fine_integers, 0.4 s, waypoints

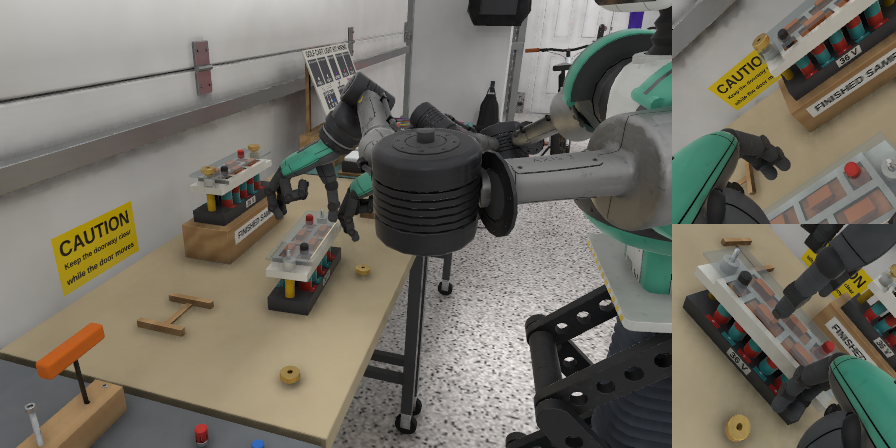R 445 -75 925, 0 0 -100, 96 27 0, 36, tips 15 22 124, 23 72 125, 6 74 125, -10 40 66, -22 39 60. L 539 4 985, 0 0 -100, -100 -1 0, 76, tips 15 -1 125, 24 -92 126, 6 -93 126, -10 -41 62, -22 -40 55. Base. Camera 278 766 1298, 24 -89 -38, -96 -27 0
44538,-7490,92477,-18961,-25043,1,3595,1542,2203,12419,2348,7219,12522,639,7377,12522,-1018,4030,6566,-2169,3929,5954,53921,366,98489,22282,-22106,19,7626,1524,-114,12454,2404,-9219,12577,640,-9260,12575,-1024,-4065,6161,-2192,-4006,5510,0,0,0

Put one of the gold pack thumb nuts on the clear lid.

44348,-5155,90878,-19129,-24919,-8,3097,1540,2597,12368,2348,6957,12523,638,7049,12472,-1020,4033,6582,-2109,3941,5863,53958,384,98536,22282,-22106,12,7615,1528,-93,12452,2398,-9261,12574,635,-9283,12575,-1022,-4035,6527,-2093,-3873,5845,2,-3,-1
